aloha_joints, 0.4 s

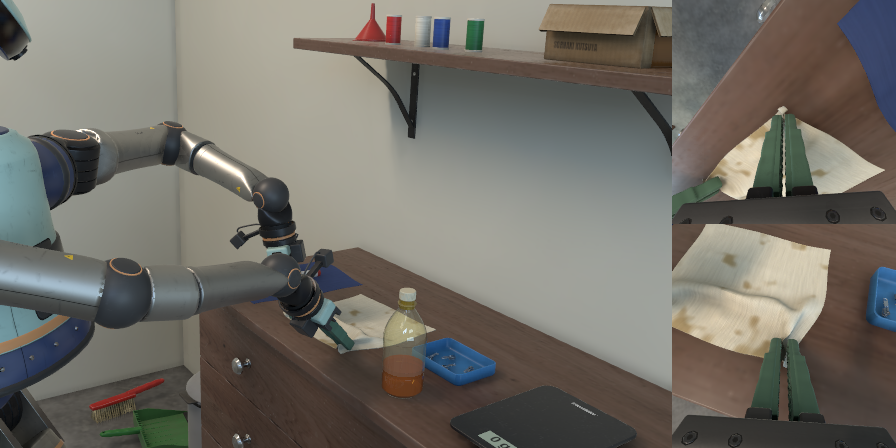R joints 71 -23 -88 39 -112 38 5, 524 282 16, 36 60 -71, 86 -50 0, 7. L joints 80 82 -93 112 -103 69 -143, 406 396 15, 20 1 -98, -7 100 0, 2. Torso joints 303. Camera 727 -935 581, -17 95 -28, 98 19 3
[1.393, 1.428, -1.626, 1.955, -1.804, 1.197, -2.499, 0.03, 1.234, -0.404, -1.540, 0.675, -1.961, 0.657, 0.090, 0.08, 0.303]

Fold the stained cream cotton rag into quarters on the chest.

[1.484, 1.462, -1.522, 2.010, -1.703, 1.373, -2.520, 0.06, 1.354, -0.326, -1.511, 0.871, -1.969, 0.778, 0.220, 0.09, 0.303]
